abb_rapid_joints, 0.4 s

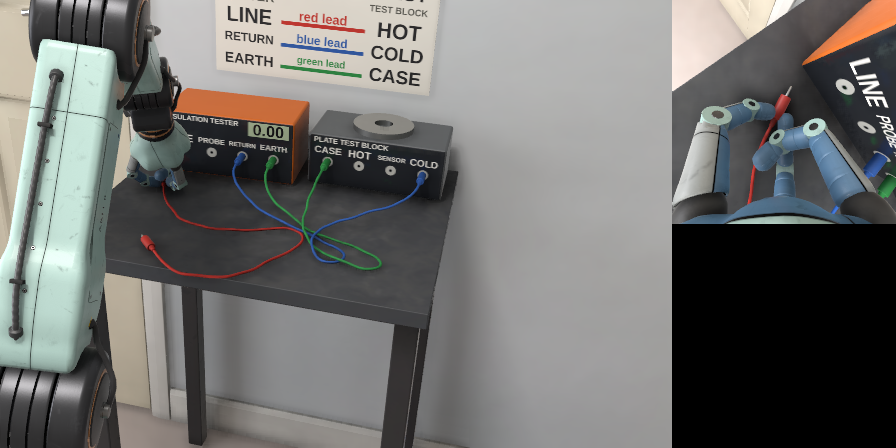R joints -30 9 102 -15 26 88, 534 278 810, 46 24 -85, 63 -77 12, 12, tips 0 -20 139, -18 -10 95, 0 3 141. Torso joints 5. Camera -393 -497 1366, 80 38 -47, 46 -89 6
MoveAbsJ [-30.0,9.3,102.1,-15.2,25.6,88.2], vmax, fine, tool0;
g_MoveTo 12.5;
Set_thumb [0.0,-19.6,139.1];
Set_index [-17.8,-10.1,95.0];
Set_middle [-0.5,2.6,140.8];
Set_torso [5.5];

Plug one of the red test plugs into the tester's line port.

MoveAbsJ [-29.9,9.5,102.1,-15.3,25.5,88.3], vmax, fine, tool0;
g_MoveTo 0.0;
Set_thumb [0.0,-4.6,136.1];
Set_index [-17.8,-10.0,95.6];
Set_middle [-1.6,-5.9,142.2];
